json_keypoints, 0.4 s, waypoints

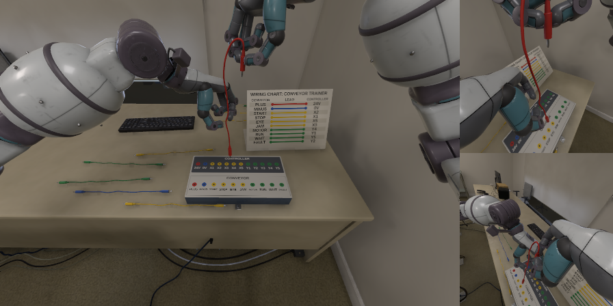R 609 -28 506, -19 29 -94, 76 65 5, 0, tips 24 44 133, 27 69 135, 8 55 79. L 627 13 342, -21 -31 -93, -82 58 -1, 12, tips 24 -35 133, 26 -81 135, 9 -54 93. Base. Head 0 45. Camera 226 0 626, 71 0 -71, 0 -100 0
{"right": {"points": [631.9, -62.6, 618.3, 601.4, -34.4, 505.3, 616.5, -21.3, 506.2], "thumb": [23.8, 43.7, 132.8], "index": [27.3, 68.7, 135.2], "middle": [8.5, 55.3, 78.8]}, "left": {"points": [652.2, 50.3, 452.8, 613.5, 22.0, 341.6, 639.6, 3.6, 341.8], "thumb": [24.1, -35.3, 133.4], "index": [25.9, -80.9, 135.4], "middle": [8.9, -54.3, 92.8]}, "base": [0.0, 0.0, 0.000], "head": [-0.001, 0.787]}

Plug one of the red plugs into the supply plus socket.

{"right": {"points": [631.5, -62.9, 618.2, 601.3, -34.3, 505.2, 616.5, -21.4, 506.2], "thumb": [25.2, 55.4, 127.6], "index": [29.4, 57.9, 129.6], "middle": [8.5, 55.3, 78.7]}, "left": {"points": [647.7, 58.9, 379.0, 609.1, 29.9, 268.0, 635.1, 11.6, 268.3], "thumb": [24.2, -35.9, 133.3], "index": [25.7, -80.7, 135.4], "middle": [8.9, -54.4, 93.0]}, "base": [0.7, -0.4, 0.000]}
